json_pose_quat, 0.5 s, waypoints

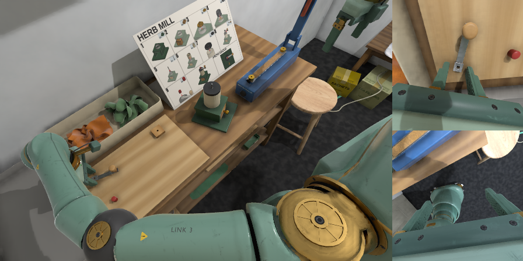R 424 -238 245, 0 0 -100, 0 -100 0, 110. L 514 624 29, 0 0 -100, -99 11 0, 34. Base. Camera 158 376 641, 47 -19 -86, -48 -87 -7
{"right": {"position": [0.424, -0.238, 0.245], "rotation": [0.000, 1.000, 0.000, 0.000], "gripper": 0.110}, "left": {"position": [0.514, 0.624, 0.029], "rotation": [0.001, 0.669, -0.744, 0.001], "gripper": 0.034}, "base": [0.000, 0.000, 0.000]}

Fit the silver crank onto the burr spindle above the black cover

{"left": {"position": [0.514, 0.623, 0.022], "rotation": [-0.001, 0.667, -0.745, 0.003]}}
